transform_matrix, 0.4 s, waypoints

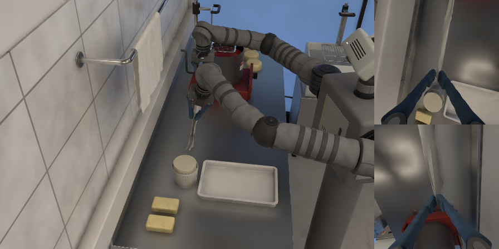R 486 -535 224, 0 0 -100, 96 -28 0, 2. L 559 -273 226, 17 -31 -94, -94 24 -25, 7. Camera 732 1034 1168, -9 -80 -60, -99 12 -2
right matrix: 0.281 0.960 0.001 0.486 0.960 -0.281 0.000 -0.535 0.001 0.001 -1.000 0.224; gripper: 0.002
left matrix: -0.302 -0.938 0.170 0.559 -0.920 0.240 -0.310 -0.273 0.250 -0.250 -0.935 0.226; gripper: 0.007

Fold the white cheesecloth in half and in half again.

right matrix: 0.281 0.960 0.024 0.398 0.960 -0.281 0.006 -0.510 0.013 0.022 -1.000 0.180; gripper: 0.005
left matrix: -0.284 -0.956 0.074 0.472 -0.952 0.272 -0.141 -0.249 0.115 -0.110 -0.987 0.181; gripper: 0.006
